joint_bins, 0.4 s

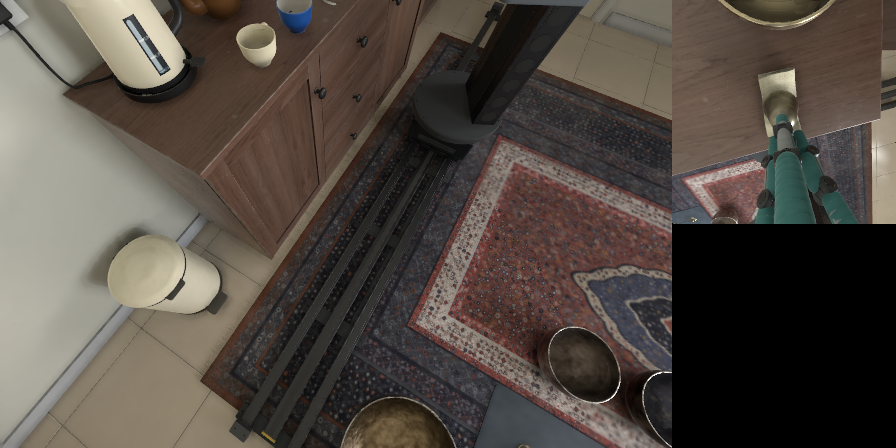R joints 28 30 4 110 -22 78 -79, 347 -315 904, 0 0 -100, -2 -100 0, 21. Torso joints 601. Base. Camera 548 1077 1297, 1 -37 -93, -100 -5 0

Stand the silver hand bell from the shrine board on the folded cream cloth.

128 128 128 129 129 127 128 119 128 128 128 128
